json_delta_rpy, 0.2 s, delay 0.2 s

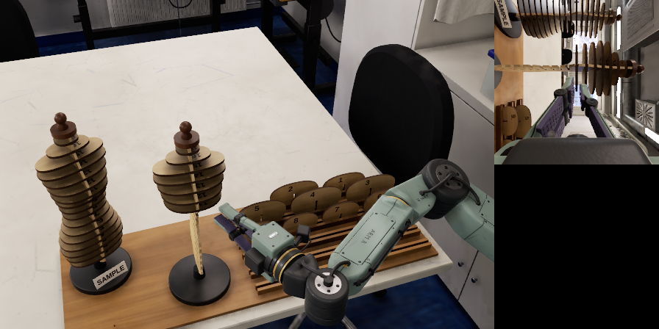R 185 693 271, 58 82 0, 0 0 100, 9. Base. Camera -487 493 950, 76 18 -62, 23 -97 0

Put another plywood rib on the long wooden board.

{"arm": {"position": {"x": 8.9, "y": 12.5, "z": 0.3}, "grip": 0.07}}
